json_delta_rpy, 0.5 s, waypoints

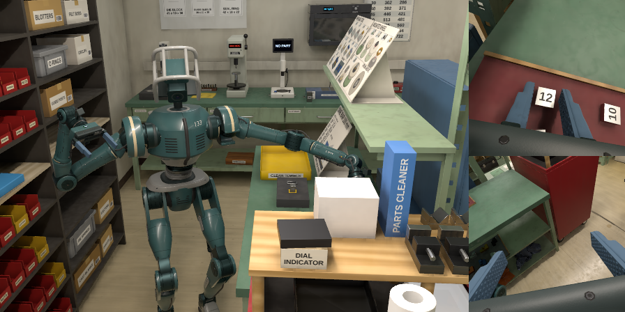R 290 -357 345, 71 48 -52, 57 -82 1, 110. L 573 608 37, 67 -19 -72, -27 -96 0, 33. Base. Camera 1907 -429 887, -88 32 -35, 35 94 -2

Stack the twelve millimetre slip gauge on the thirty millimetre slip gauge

{"right": {"position": {"x": -0.2, "y": -0.1, "z": 0.0}}, "left": {"position": {"x": 1.5, "y": -0.5, "z": -5.6}, "rotation": {"roll": 0.1, "pitch": 0.0, "yaw": 0.1}, "grip": 0.00}, "base": {"forward": 0.1, "left": 0.1, "turn_left": 0.0}}
